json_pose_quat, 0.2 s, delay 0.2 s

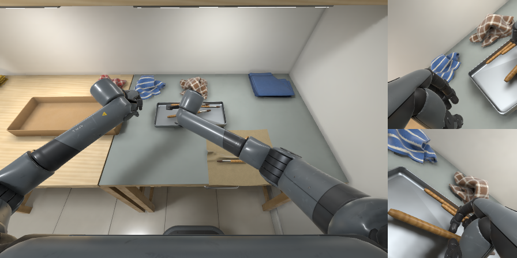R 651 18 15, 0 0 -100, 100 -5 0, 0, tips 17 34 107, 25 57 108, 6 44 67, -13 41 59. L 606 246 92, 0 0 -100, -100 0 0, 19, tips 17 -29 123, 25 -65 124, 6 -65 124, -13 -40 67. Base. Head 0 54. Camera 123 0 629, 58 0 -81, 0 -100 0
{"right": {"position": [0.651, 0.018, 0.015], "rotation": [0.001, 0.725, 0.689, 0.000], "gripper": 0.000, "thumb": [0.017, 0.034, 0.107], "index": [0.025, 0.057, 0.108], "middle": [0.006, 0.044, 0.067], "ring": [-0.013, 0.041, 0.059]}, "left": {"position": [0.606, 0.246, 0.092], "rotation": [0.001, 0.707, -0.707, -0.001], "gripper": 0.019, "thumb": [0.017, -0.029, 0.123], "index": [0.025, -0.065, 0.124], "middle": [0.006, -0.065, 0.124], "ring": [-0.013, -0.040, 0.067]}, "base": [0.000, 0.000, 0.000], "head": [0.000, 0.949]}

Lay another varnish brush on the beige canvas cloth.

{"right": {"position": [0.650, 0.019, 0.031], "rotation": [0.001, 0.724, 0.690, 0.000], "thumb": [0.018, 0.037, 0.106], "index": [0.025, 0.054, 0.107], "middle": [0.006, 0.045, 0.065], "ring": [-0.013, 0.042, 0.058]}, "left": {"position": [0.606, 0.246, 0.091], "thumb": [0.017, -0.029, 0.124], "middle": [0.006, -0.065, 0.125]}}
